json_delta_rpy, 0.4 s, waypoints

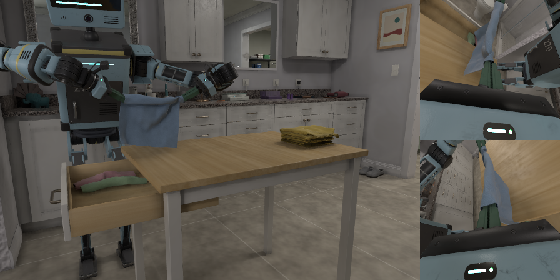R 538 53 980, -25 85 -47, 89 0 -46, 2. L 538 298 980, -24 -85 -47, -89 0 46, 2. Base. Camera 1630 -150 1017, -87 45 -18, 46 89 -1

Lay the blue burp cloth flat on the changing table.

{"right": {"position": {"x": 26.9, "y": 33.6, "z": -3.5}, "rotation": {"roll": 0.0, "pitch": -1.1, "yaw": -0.4}, "grip": 0.01}, "left": {"position": {"x": 27.6, "y": 33.8, "z": -3.2}, "rotation": {"roll": -0.2, "pitch": -1.2, "yaw": 0.0}, "grip": 0.00}, "base": {"forward": 0.0, "left": 0.2, "turn_left": 0.0}}
